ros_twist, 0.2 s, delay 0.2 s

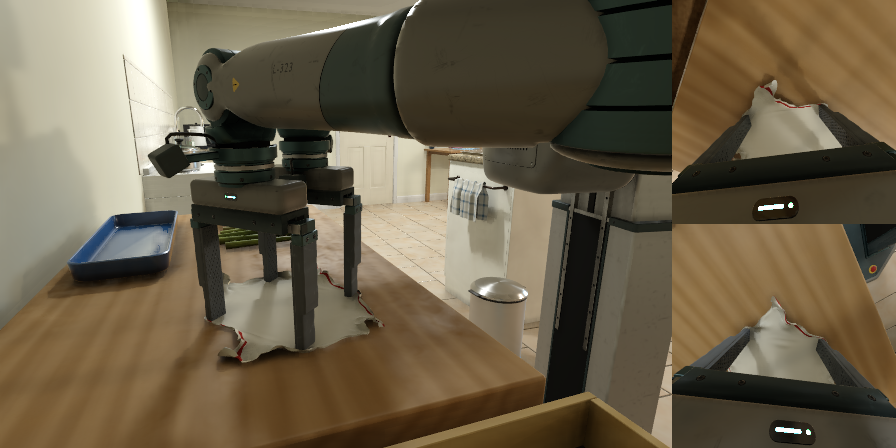R 524 188 13, 0 1 -100, -85 53 0, 125. L 590 309 13, 0 -1 -100, 80 -61 0, 127. Base. Camera 539 742 235, -10 -96 -24, -99 11 -2

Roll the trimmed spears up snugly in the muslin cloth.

right_twist: {linear: {x: 0.001, y: 0.002, z: 0.005}, angular: {x: 0.00, y: 0.03, z: 0.00}}
right_gripper: {position: 0.122}
left_twist: {linear: {x: -0.001, y: -0.003, z: 0.000}, angular: {x: 0.00, y: 0.00, z: 0.00}}
left_gripper: {position: 0.124}
cmd_vel: {linear: {x: 0.000, y: 0.000}, angular: {z: 0.00}}
